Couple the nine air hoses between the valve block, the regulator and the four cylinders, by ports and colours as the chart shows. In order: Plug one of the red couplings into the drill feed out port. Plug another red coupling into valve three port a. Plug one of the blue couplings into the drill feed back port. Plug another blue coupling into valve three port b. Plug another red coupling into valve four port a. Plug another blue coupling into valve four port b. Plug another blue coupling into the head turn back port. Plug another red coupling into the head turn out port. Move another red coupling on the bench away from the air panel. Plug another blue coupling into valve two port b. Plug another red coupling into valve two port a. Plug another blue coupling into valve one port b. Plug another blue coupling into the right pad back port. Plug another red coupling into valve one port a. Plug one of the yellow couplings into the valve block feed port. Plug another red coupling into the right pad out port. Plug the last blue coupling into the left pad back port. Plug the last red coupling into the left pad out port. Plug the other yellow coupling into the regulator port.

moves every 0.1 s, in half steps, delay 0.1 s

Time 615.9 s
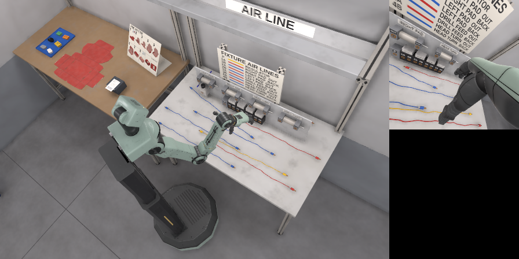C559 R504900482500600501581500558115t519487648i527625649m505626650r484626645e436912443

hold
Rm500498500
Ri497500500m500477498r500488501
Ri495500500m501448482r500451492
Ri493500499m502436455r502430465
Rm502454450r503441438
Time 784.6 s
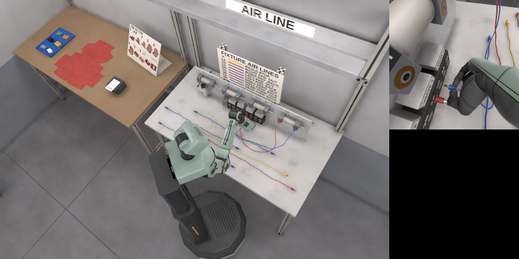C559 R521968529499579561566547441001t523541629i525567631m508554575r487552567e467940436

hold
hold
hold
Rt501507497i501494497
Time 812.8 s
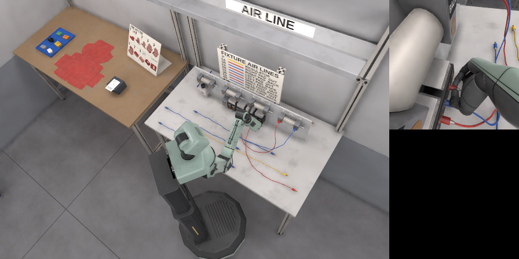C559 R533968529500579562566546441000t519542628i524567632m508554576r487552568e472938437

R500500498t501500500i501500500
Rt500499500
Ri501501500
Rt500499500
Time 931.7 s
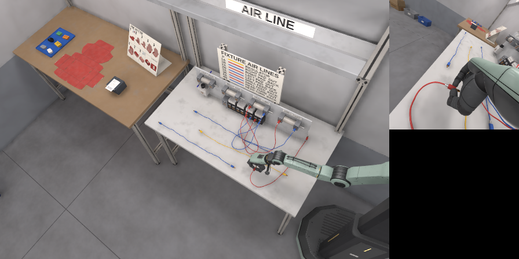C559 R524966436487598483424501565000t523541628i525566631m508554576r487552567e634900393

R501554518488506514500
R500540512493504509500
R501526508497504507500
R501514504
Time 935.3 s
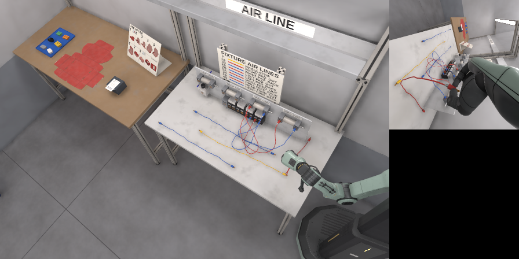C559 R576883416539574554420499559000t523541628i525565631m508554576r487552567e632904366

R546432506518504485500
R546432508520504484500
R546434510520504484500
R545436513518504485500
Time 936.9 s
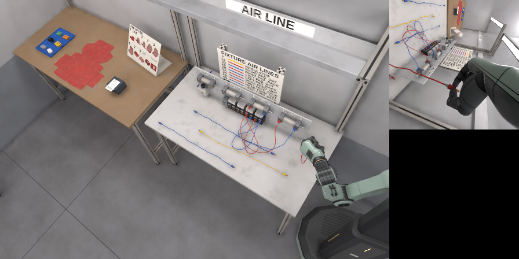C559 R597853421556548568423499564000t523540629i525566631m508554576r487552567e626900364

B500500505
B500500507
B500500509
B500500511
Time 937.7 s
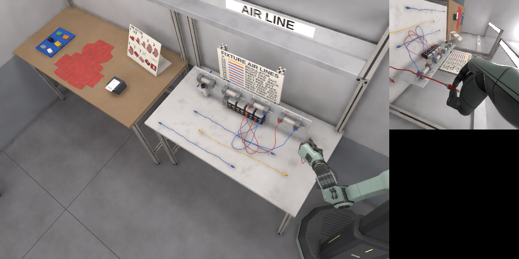C559 R593853416552548571419499559000t523540629i525566631m508554576r487552567e625900360

B500500518
B500500520
B500500521
B500500522
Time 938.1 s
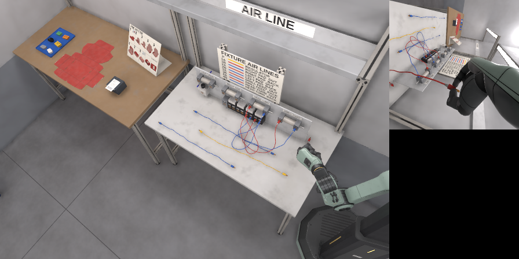C559 R589853411547548574416499554000t524540629i525566631m508554576r487552567e624900357

B500500522
B500500523
B500500523
B500500523
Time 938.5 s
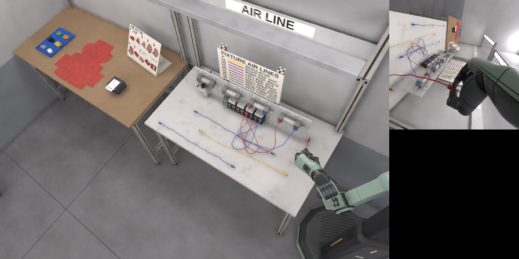C559 R584853404542548577412499548000t524540629i525566631m508554576r487552567e624900353

B500500523
B500500524
B500500523
B500500522
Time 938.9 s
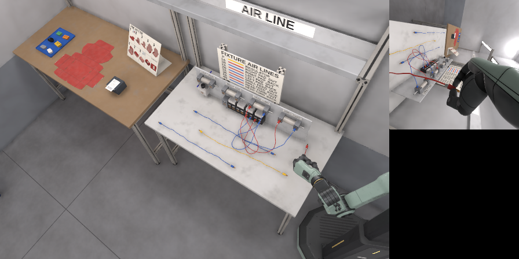C559 R580853397536548580409499542000t524540629i525566631m508554576r487552567e623900349

Rt500505498 B500500522
B500500521
B500500520
B500500519
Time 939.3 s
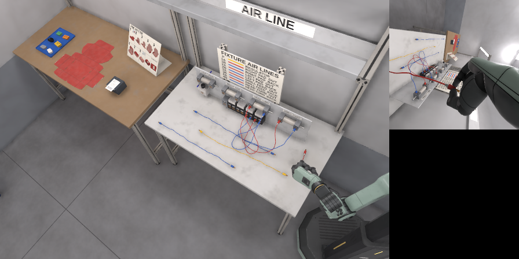C559 R577853390531548582407499536000t523540629i525566631m508554576r487552567e623900345

B500500517
B500500516
B500500515
B500500513
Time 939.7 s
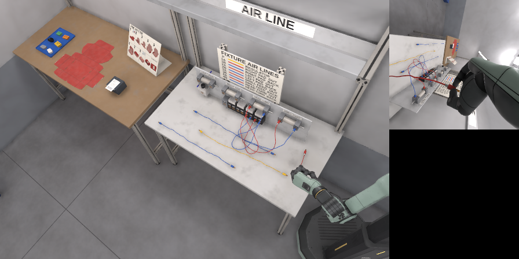C559 R575853385526548584405499531000t523540629i525566631m508554576r487552567e623900342

B500500511
B500500509
B500500507
B500500505
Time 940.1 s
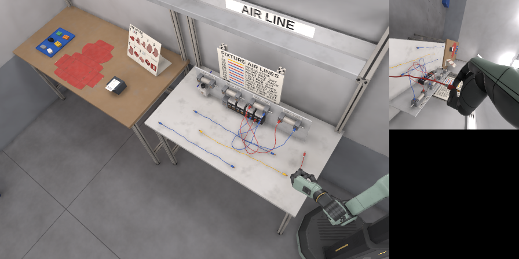C559 R574853381524548585404499527000t523540629i525566631m508554576r487552567e623900340

B500500503
hold
hold
hold
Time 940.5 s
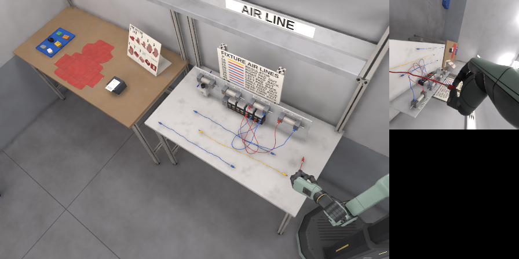C559 R574853380523548585404499527000t523540629i525566631m508554576r487552567e623900340

hold
R500490500504500499500
R500478500508500499500
R498462498513498496500
R498450498517496495500
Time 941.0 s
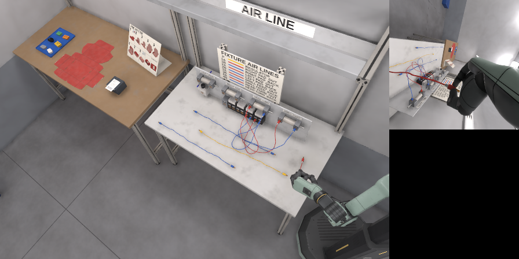C559 R573850381523544587404499526000t523540629i525566631m508554576r487552567e622898338

R496442501521496494500
R492436503525498494500t501506497
R493432505527498493500
R491432506525496494500i501494497
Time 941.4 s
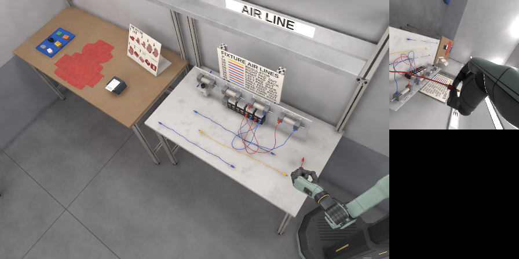C559 R572836381523527593403499524000t523541629i525566631m508554576r487552567e618894335

R489436506524496496500t501507497i501493496
R489450508520498497500t501509496i502492495
R488494510504500499500t501510496i502490495
R486538513488502502500t501508496i502492495
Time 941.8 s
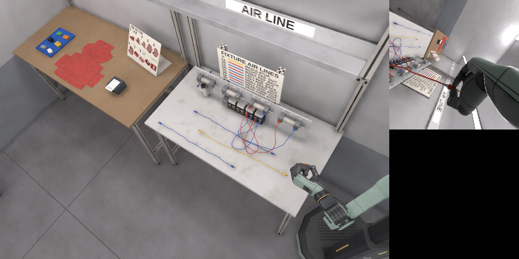C559 R570823383522513597402499522000t523541628i525566631m508554576r487552567e615891335

R490562512485502505500t501507497i501493496
R493570509487502504500t501505498i501495497
R495570507486502502500
R493568507486502502500t501506497i501494496
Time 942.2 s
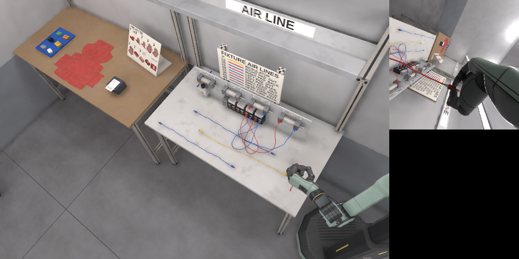C559 R567837385523523594403499524000t523541628i525566631m508554576r487552567e620897340

R490568510485502505500t501507497i501492496
R486570513483502505500t501508496i501491495
R480566516483502505500t501510496
R476564516481502505500t501511495i502489494
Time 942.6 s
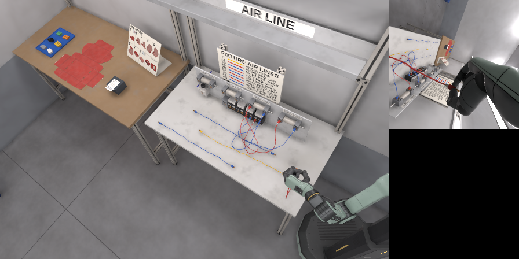C559 R565853387524535591403499526000t523541628i525566631m508554576r487552567e624902345

R473562519481502505500
R471562519481502505500i502489493
R471560521481502505500
R469558522483500505500
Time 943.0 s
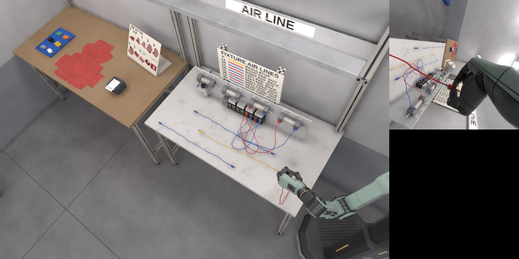C559 R558868391525548584404499528000t523541628i525566631m508554576r487552567e626904351

R469558522483500505500
R470558524481502505500
R470558525481502507500
R470558525481502507500
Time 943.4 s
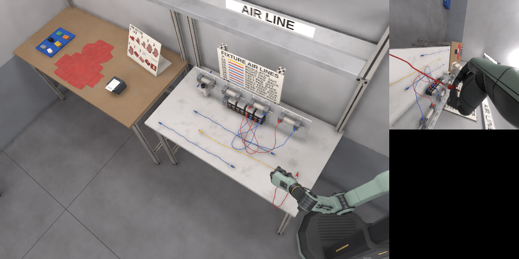C559 R551882396524560576405500530000t523541628i525565631m508554576r487552567e626905357

R472558523481502507500
R472558525479502508500
R470558527479502508500
R468558528481502509500
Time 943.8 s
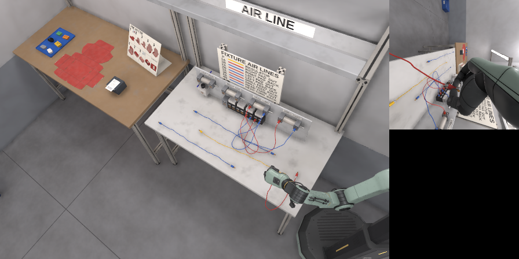C559 R545896401523572566406500533000t523541628i525565631m508554576r487552567e627906362

R470558527481502509500
R470558527479502508500
R471556529479502508500
R471556529481502509500
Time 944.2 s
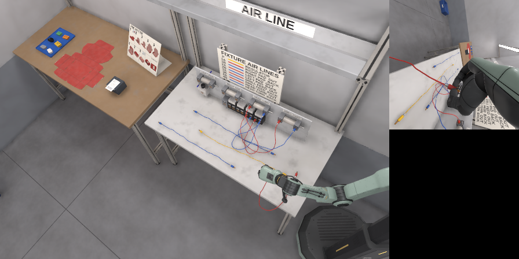C559 R538910407520582553407500536000t523541628i525565631m508554576r487552567e628906368

R471558529481500509500
R471558529479500510500
R471558529479502510500
R471560529479502510500
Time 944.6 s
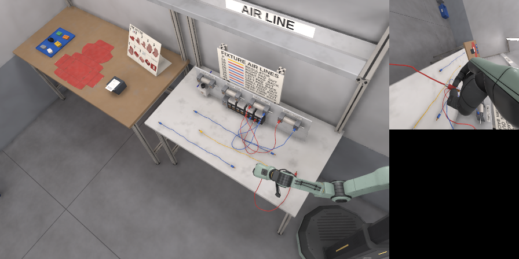C559 R531923413516590540407500537000t523541628i525565631m508554576r487552567e628906373

R473558531480502512500
R476558535476504512500
R480556538474504513500
R483556543474504515500
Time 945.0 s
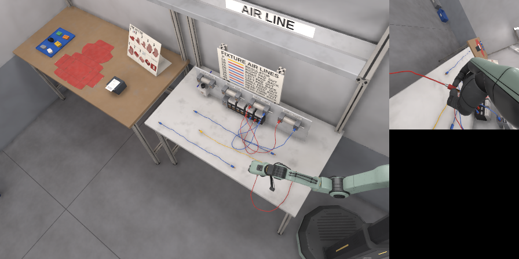C559 R525937419511597522409501540000t523541628i525565631m508554576r487552567e628905380

R484556547476504514500
R486554549476502514500
R490554548476502514500
R492556548476504514500
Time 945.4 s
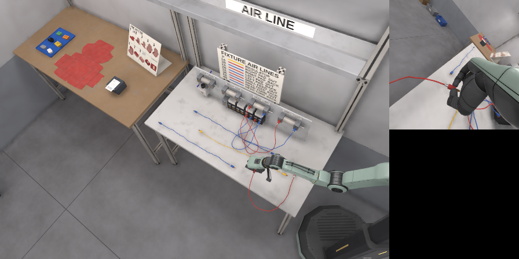C559 R522950429502600503410500543000t523541628i525565631m508554576r487552567e629904388

R494558548474504515500
R493560544474504515500
R492562538478504514500
R493564530480504512500
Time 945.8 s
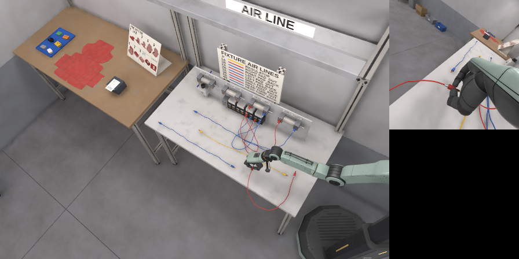C559 R520964437492598483411501546000t523541628i525565631m508554576r487552567e627900396

R496560523484506511500
R499554516488506510500
R500542510491502508500
R499528508495502505500
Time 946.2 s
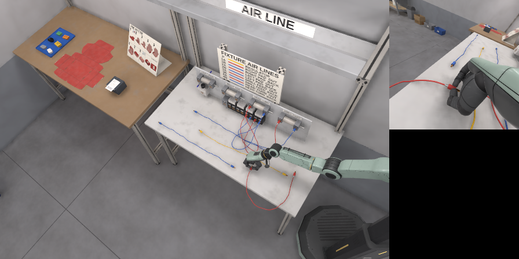C559 R519977441485594471413501549000t523541628i525565631m508554576r487552567e624894403

R498514502
Rt502510496i502490495
Rt501506497i501494496
Rt501504498i501495497
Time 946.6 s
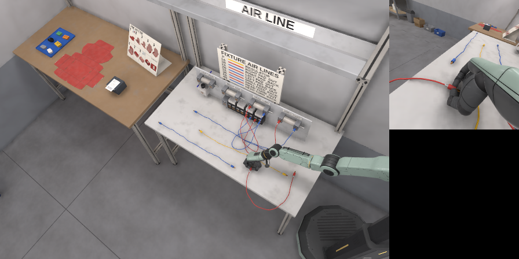C559 R518979442483594470413500550000t523541628i525565631m508554576r487552567e622893404

Rt501504499i501496498
R500502500t500502499i500498499
R500504500t500501500i500500501
Rt500499500i500501500
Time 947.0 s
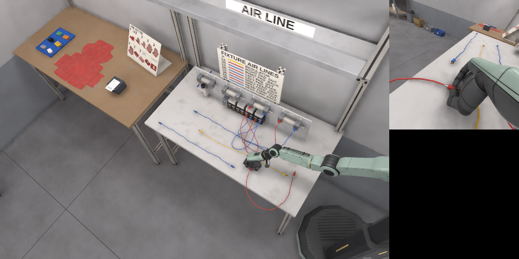C559 R518980442483594470413500550000t523540629i525566631m508554576r487552567e622893405

hold
Rt500499500i500501499
Rt500497500i499503500
Rt500493501i499509499m500499503r500499503
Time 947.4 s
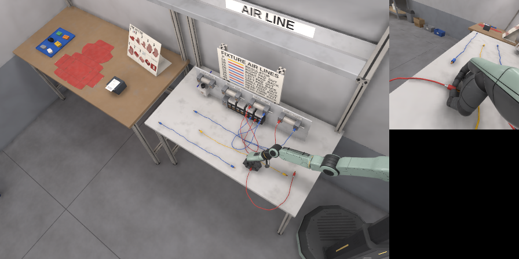C559 R518980442483594470413500550003t523539629i525567631m508554576r487552567e622893405

Rt500490500i499512499m500499508r500499506
R500500500t500492501i499511499m500498509r500499506
Rt499497499i499506500m500499508r500499506
Rt499501500m500500506r500498505
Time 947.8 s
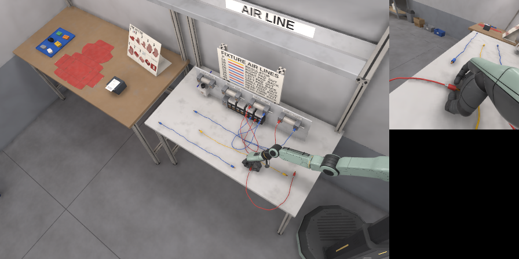C559 R518980442483594470413500550018t523529629i523580630m508552584r487551573e622893405

Rt500500499i500502500r500498505
R504490499t500499500i500503500m500501502
R508478499
R511464496m500500501r500500501
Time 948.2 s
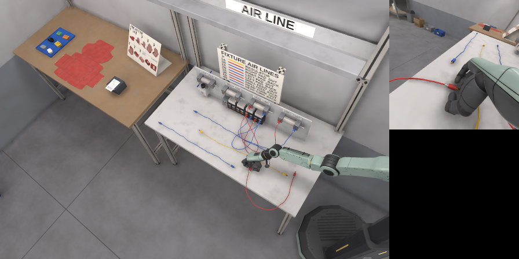C559 R519978442483594470413500550019t522529629i523583630m508552589r487548579e624895403

R517452493
R525448492498502500500
R532450488498508500500
R536452488498510500500
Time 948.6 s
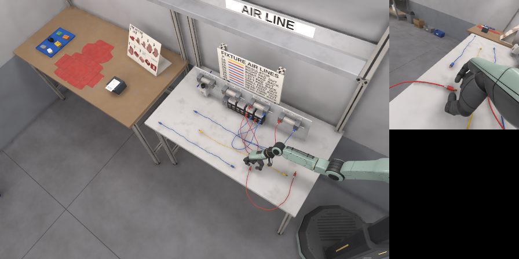C559 R523968440482594470414500551020t522529629i523584630m508552590r487548580e634904397

R544452484498512500500
R552450483498514502500
R559452480498514502500
R565452479498514500500
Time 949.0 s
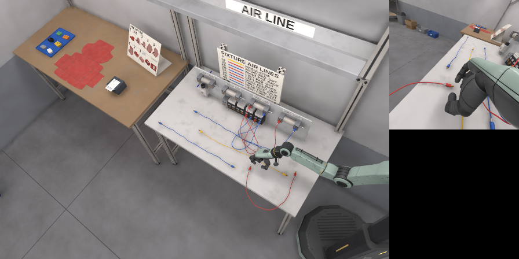C559 R533957436477593472420498560020t522529629i523584630m508552590r487548580e646912389

R569454478498514500500
R574456479496514501500
R574460481496514501500
R575460485498514500500
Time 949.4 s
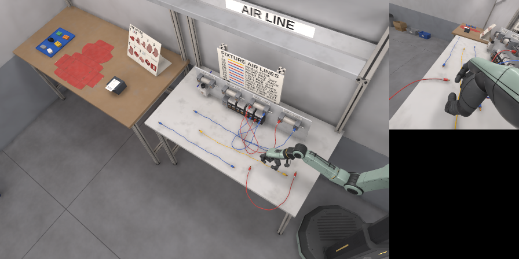C559 R549946432473593474428498569020t522529629i523584630m508552590r487548580e659918381

R577460487498516500500
R580460490498516500500
R578462495498516500500
R577464501496516501500
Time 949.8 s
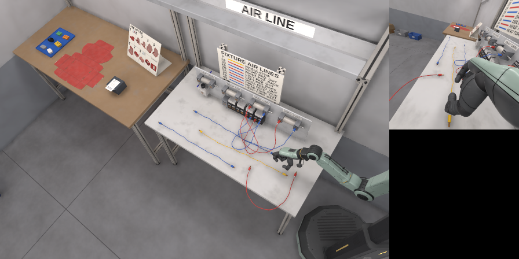C559 R566937429468592477437497578020t522529629i523584630m508552590r487548580e671921373

R578468505496514501500
R581468508498514500500
R581468510498514500500
R581470512498514500500
